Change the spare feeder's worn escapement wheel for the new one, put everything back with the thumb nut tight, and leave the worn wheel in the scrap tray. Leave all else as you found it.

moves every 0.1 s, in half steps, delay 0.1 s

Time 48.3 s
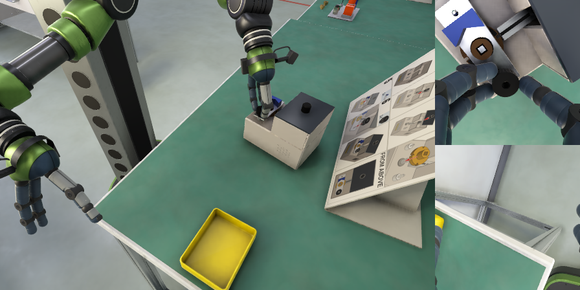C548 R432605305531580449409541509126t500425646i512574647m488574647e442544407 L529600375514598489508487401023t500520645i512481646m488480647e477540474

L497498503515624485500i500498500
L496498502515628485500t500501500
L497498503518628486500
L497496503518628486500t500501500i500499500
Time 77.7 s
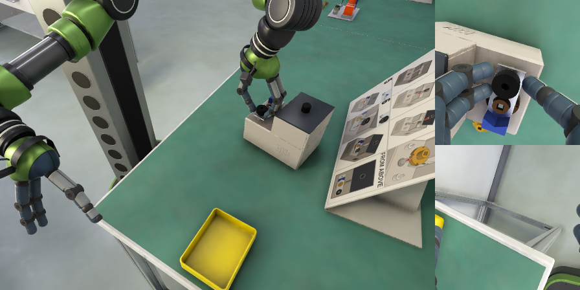C548 R432605305531580449409541509126t500425646i512574647m488574647e442544407 L528600375514598486424519562028t500523646i512478647m488478647e493521447

L499496503521626483500
L499496503519628483500
L502498504518628481500
L502498504518628481500
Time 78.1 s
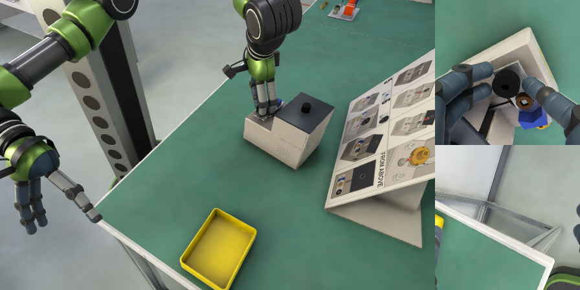C548 R432605305531580449409541509126t500425646i512574647m488574647e442544407 L528599375513598487489515598029t500523646i512478647m488477647e490518441

L501498502518628481500
L501498502518628481500
L499498503518628481500
L499498503516628480500
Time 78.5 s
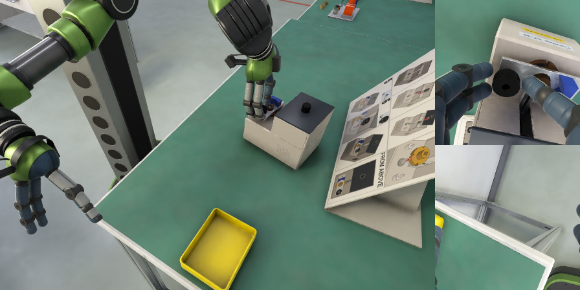C548 R432605305531580449409541509126t500425646i512574647m488574647e442544407 L529599375513598487561502579029t500523646i512478647m488477647e482525447

L498498501516628480500
L499500503516628482500
L500498500515612483500
L501498502508572488500
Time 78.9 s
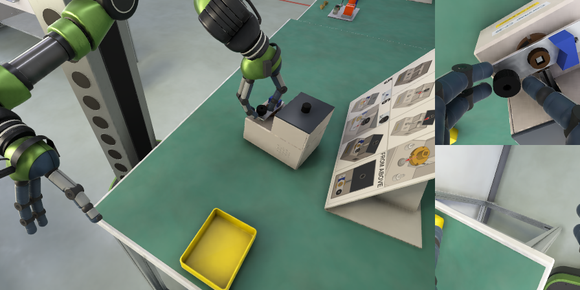C548 R432605305531580449409541509126t500425646i512574647m488574647e442544407 L529599375513598488598489516029t500523646i512478647m488477647e477534459

L500498500501534493500
hold
hold
L499498503
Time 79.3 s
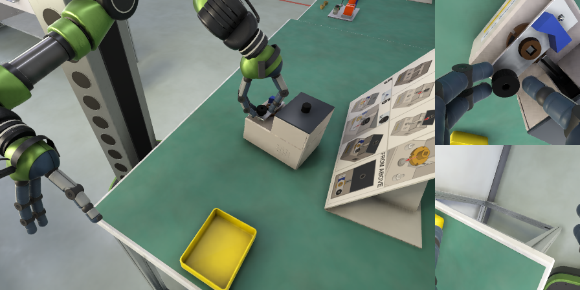C548 R432605305531580449409541509126t500425646i512574647m488574647e442544407 L529599375514598487599485493029t500523646i512478647m488477647e475537464

L497498503500498500500t500495500i500505500m500506500
L497498503498494501500
L499498503499486503500t500495500i500505500m500506500
L499498503497476503500i500505500m500505500
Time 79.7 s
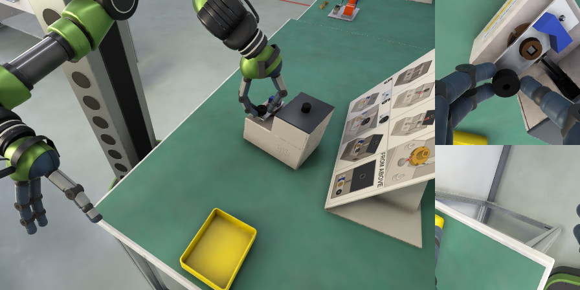C548 R432605305531580449409541509126t500425646i512574647m488574647e442544407 L529599375514598487599485495021t500520646i512481647m488482647e475537464

L499498503494458507500t500497499i500502499m500503499
L497498503489426509500t500494497i500504498m500505497
L500498504486398512500t500491496i500506497m500507497
L498498505485380515500
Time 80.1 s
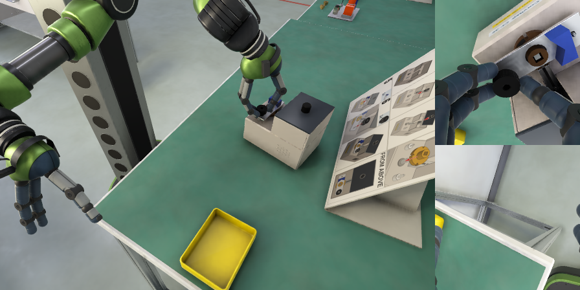C548 R432605305531580449409541509126t500425646i512574647m488574647e442544407 L529599375514598487596490525019t500519645i512483646m488483647e476535460

L497498503483374516500
L497496503483372516500
L497496503483372516500
L497496503484374518500
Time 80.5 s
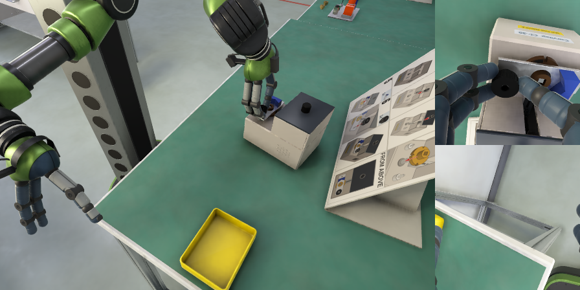C548 R432605305531580449409541509126t500425646i512574647m488574647e442544407 L529600376514598487555503584017t500517644i512483646m488483647e481527449

L496496502482374519500
L496496502482374519500
L496496500482372519500
L496498500480372519500
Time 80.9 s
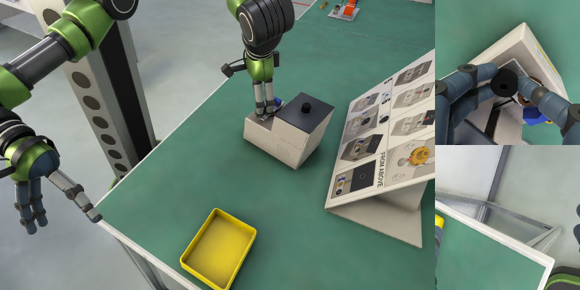C548 R432605305531580449409541509126t500425646i512574647m488574647e442544407 L528599376515598488483515597017t500517644i512482646m488483647e488519442

L497498499479372517500t500494499i500507498m500508497
L497498499479372517500
L497498499479374517500
L497498499479372517500
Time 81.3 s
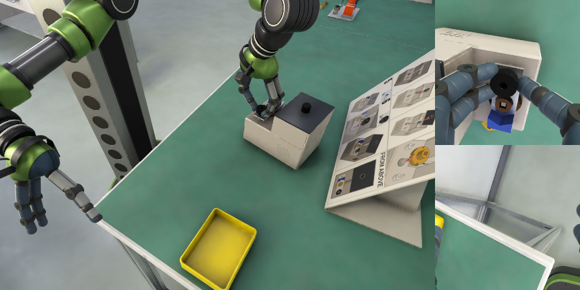C548 R432605305531580449409541509126t500425646i512574647m488574647e442544407 L528599376515598488420519557017t500517644i512482647m488483647e493519444

L499498498478372516500
L499498498478372516500
L500498500478372516500
L500498500478372516500
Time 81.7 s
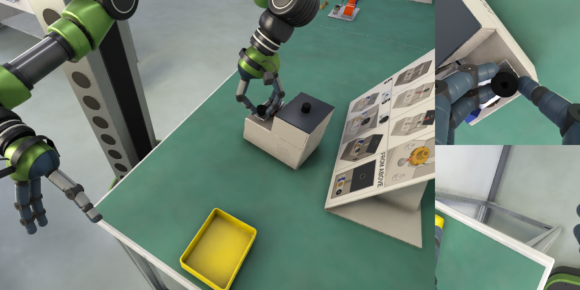C548 R432605305531580449409541509126t500425646i512574647m488574647e442544407 L528599375514598489402513484017t500517645i512482647m488483646e491527455

L500498500478372516500
L500498500478374516500
L500498500480374515500
L500500500480374515500
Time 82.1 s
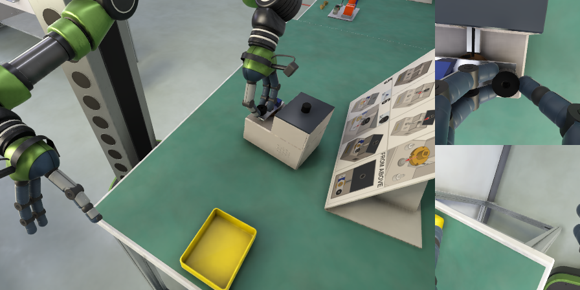C548 R432605305531580449409541509126t500425646i512574647m488574647e442544407 L528599375514598488440499420017t500518645i512483646m488484646e485535466

L500500500480376515500t500493498i500504498m500504499
L501498502479382513500t500494498
L501498502481392512500t500493498
L500498500486424508500t500492497i500504499
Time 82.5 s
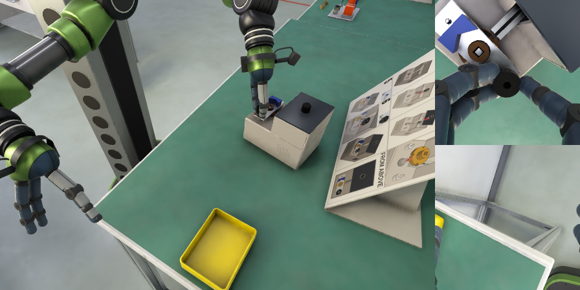C548 R432605305531580449409541509126t500425646i512574647m488574647e442544407 L528599375513598489508487401018t500519646i512484646m488484646e478540473

Lt500493498i500502500m500502500
L500498500496486500500m500503500
Lt500493497i500504499m500505499
Lt500492497i500506498m500506498
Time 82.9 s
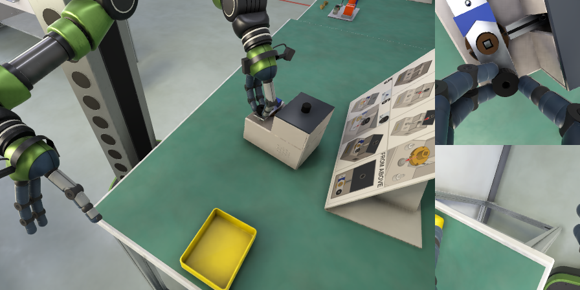C548 R432605305531580449409541509126t500425646i512574647m488574647e442544407 L529599375514598487533483407018t500518646i512483646m488483646e476540475

Lm500507498
L499500503500502500500t500494498i500505499m500505499
L499500503502514499500t500498499i500502500m500502500
L499502503505532496500t500501500i500499500m500499500
L499502503510560492500t500502500i500498500m500498500
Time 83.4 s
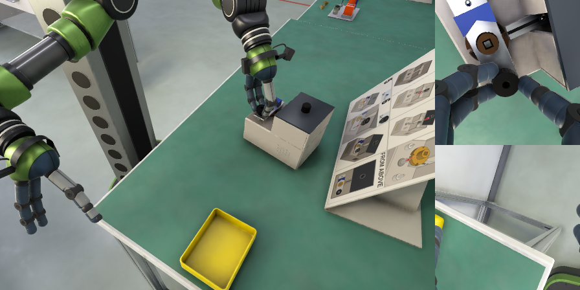C548 R432605305531580449409541509126t500425646i512574647m488574647e442544407 L529599375514598487532483407018t500518646i512483646m488483646e476540475

L499502503512586488500t500503500i500497500m500496500
L497502503514608488500t500503500i500497500m500496500
L496498502516620487500i500498500
L496498502516626487500t500502500
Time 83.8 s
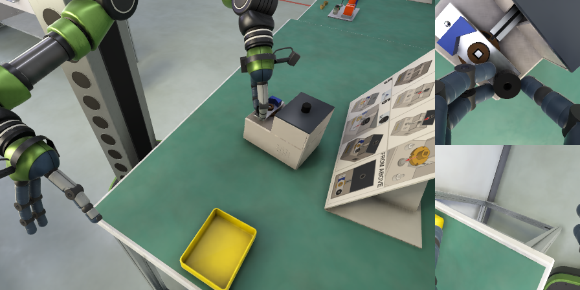C548 R432605305531580449409541509126t500425646i512574647m488574647e442544407 L529599375515598488489490401025t500522646i512480646m488480646e479539473

L496496500516628487500i500499500
L496496502518628486500m500499501
L494496502518628486500
L495498504518628486500
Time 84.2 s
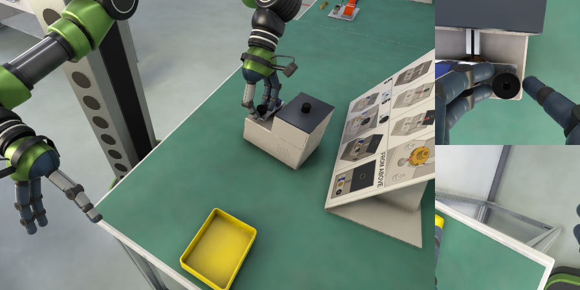C548 R432605305531580449409541509126t500425646i512574647m488574647e442544407 L528599375515598488424503435028t500523646i512479646m488478646e486535465

L496498506520628485500
L498498505520628485500
L498496505520628485500
L498496505520628485500
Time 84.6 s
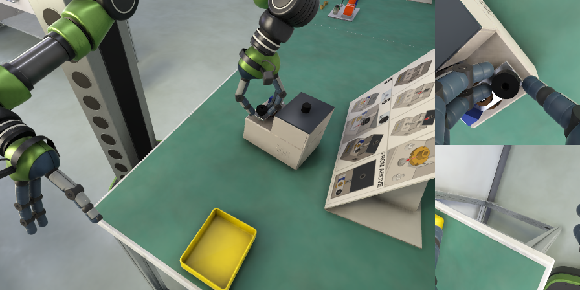C548 R432605305531580449409541509126t500425646i512574647m488574647e442544407 L528599375515598487401516505029t500524646i512478646m488477647e492527454

L498496505520628485500
L497498503521628483500
L498498505521626483500
L498498505521626483500
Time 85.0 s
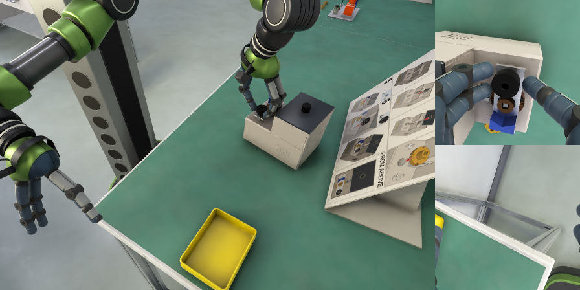C548 R432605305531580449409541509126t500425646i512574647m488574647e442544407 L528599375514598486434519573029t500524646i512478646m488477647e493519444

L499496503519628483500
L501498502518628481500
L501498502518628481500
L499498503518628481500
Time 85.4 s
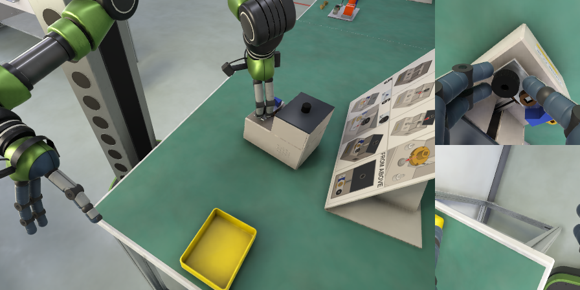C548 R432605305531580449409541509126t500425646i512574647m488574647e442544407 L529599375513598487504513599029t500524646i512478646m488477647e487520442

L501498502518628481500
L501498502518628481500
L499498503516626482500
L498498501516628482500
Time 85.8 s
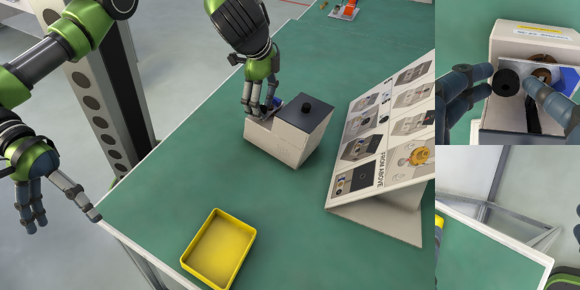C548 R432605305531580449409541509126t500425646i512574647m488574647e442544407 L529599375513598488572499569029t500524646i512478646m488477647e480528450

L499498503516626482500
L499498503513602484500
L499498503506560489500
L498498501500524496500
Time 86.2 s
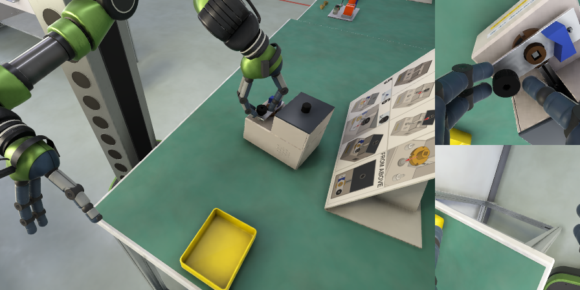C548 R432605305531580449409541509126t500425646i512574647m488574647e442544407 L529599375513598489599487504029t500524646i512478646m488477647e475536462

L498500501
hold
Lt500499500m500502500
L500498504498498501500t500494500i500504500m500506500
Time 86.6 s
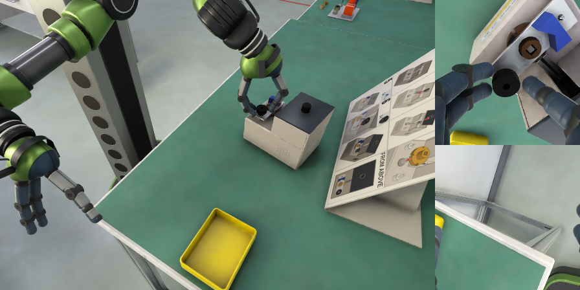C548 R432605305531580449409541509126t500425646i512574647m488574647e442544407 L529599375514598488599485493029t500524646i512478646m488477647e475537464

L499498503498492501500
L499498503496484502500t500494500i500504501m500506500
L499498503497474503500t500499499i500504500m500501499
L499500503492450508500t500498499i500501500m500502499
